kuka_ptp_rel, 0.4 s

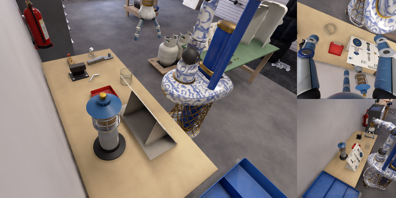R joints -17 -14 -35 104 -8 87 -106, 326 -131 443, 0 0 -100, 0 100 0, 142, tips 0 -82 147, 71 41 147, -71 41 147. Torso joints 539. Base. Camera 714 692 839, -35 -61 -71, -91 40 10

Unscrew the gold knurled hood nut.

PTP_REL {A1 -0.17, A2 0.03, A3 -0.03, A4 -0.91, A5 0.02, A6 0.87, A7 0.01}
SET_torso({t1 35.5})
